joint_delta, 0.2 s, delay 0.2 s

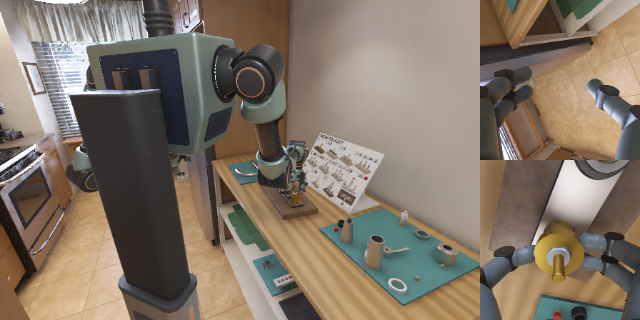R joints 18 1 73 0 -91 25, 518 -244 933, 0 0 -100, 91 -42 1, 39, tips 0 -30 130, 12 26 130, -12 26 131. L joints -23 18 120 0 -54 21, 458 327 1030, 69 13 -72, -71 -8 -70, 60, tips 0 39 145, 12 -38 147, -12 -38 146. Torso joints 937. Base. Camera -434 -426 1498, 84 40 -37, 42 -91 -5

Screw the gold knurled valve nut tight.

R501500499501499499512t500494502i500508502m500507502 Lt500500500i500500500m500500500 B500500500
